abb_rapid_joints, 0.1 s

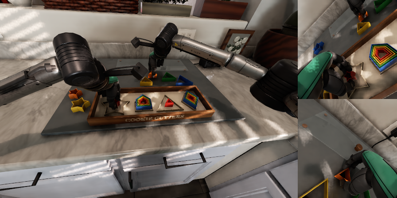R joints 101 36 -81 84 -120 74 -126, 657 -117 35, 1 0 -100, 100 -6 1, 24, tips 15 28 124, 24 68 125, 6 66 125, -10 42 56, -22 42 51. L joints 87 36 -66 125 52 -101 70, 456 64 41, 0 1 -100, -99 10 0, 22, tips 15 -28 124, 24 -65 125, 6 -65 125, -10 -40 66, -21 -39 60. Torso joints 178. Base. Head -11 31. Camera 164 10 316, 72 -17 -67, -18 -98 6
T_ROB_R: MoveAbsJ [100.5,36.1,-81.0,83.9,-120.3,74.1,-126.5], vmax, fine, tool0;
T_ROB_R: g_MoveTo 24.1;
T_ROB_R: Set_thumb [15.4,28.1,124.0];
T_ROB_R: Set_index [23.8,68.3,125.1];
T_ROB_R: Set_middle [6.2,65.9,124.9];
T_ROB_R: Set_ring [-10.4,42.5,56.0];
T_ROB_R: Set_little [-21.9,41.7,51.0];
T_ROB_L: MoveAbsJ [87.2,35.8,-65.6,124.8,51.9,-101.3,69.6], vmax, fine, tool0;
T_ROB_L: g_MoveTo 22.4;
T_ROB_L: Set_thumb [15.1,-27.8,124.0];
T_ROB_L: Set_index [23.7,-65.2,125.3];
T_ROB_L: Set_middle [6.3,-65.1,125.4];
T_ROB_L: Set_ring [-9.9,-40.1,66.0];
T_ROB_L: Set_little [-21.5,-38.9,59.5];
Set_torso [177.6];
Set_base [0.0,0.0,0.0];
Set_head [-10.6,31.5];

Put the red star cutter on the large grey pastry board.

T_ROB_R: MoveAbsJ [100.3,36.2,-81.1,83.9,-120.5,73.8,-126.4], vmax, fine, tool0;
T_ROB_R: g_MoveTo 9.7;
T_ROB_R: Set_thumb [15.4,30.1,124.0];
T_ROB_R: Set_index [23.8,67.3,125.1];
T_ROB_R: Set_middle [6.2,64.9,124.9];
T_ROB_R: Set_ring [-10.6,42.3,56.0];
T_ROB_R: Set_little [-21.5,41.4,51.4];
T_ROB_L: MoveAbsJ [87.0,35.8,-65.6,124.8,51.8,-101.1,69.6], vmax, fine, tool0;
T_ROB_L: g_MoveTo 15.0;
T_ROB_L: Set_thumb [15.1,-31.8,124.0];
T_ROB_L: Set_index [23.7,-60.2,125.3];
T_ROB_L: Set_middle [6.3,-60.1,125.4];
T_ROB_L: Set_little [-21.3,-38.9,59.7];
Set_base [-0.1,0.0,0.0];
Set_head [-10.5,31.5];
